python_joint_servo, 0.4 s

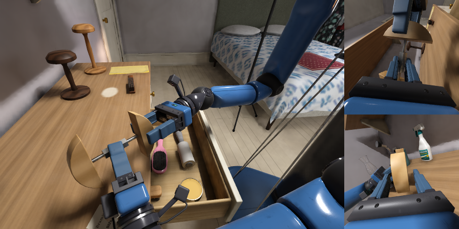R joints -19 4 96 62 -20 133, 620 45 292, 80 60 0, 59 -78 -23, 62. L joints 9 32 44 107 -82 -20, 676 100 289, 35 -90 25, 16 -20 -97, 21. Torso joints 632. Camera 587 328 560, -9 -78 -61, -99 11 1
right.servo_j([-0.336, 0.074, 1.672, 1.075, -0.357, 2.329])
right.gripper.move(0.062)
left.servo_j([0.164, 0.562, 0.772, 1.865, -1.437, -0.355])
left.gripper.move(0.021)
torso.move(0.632)

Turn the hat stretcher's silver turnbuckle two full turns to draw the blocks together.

right.servo_j([-0.349, 0.120, 1.616, 1.077, -0.341, 2.324])
left.servo_j([0.163, 0.560, 0.776, 1.865, -1.435, -0.352])
left.gripper.move(0.010)
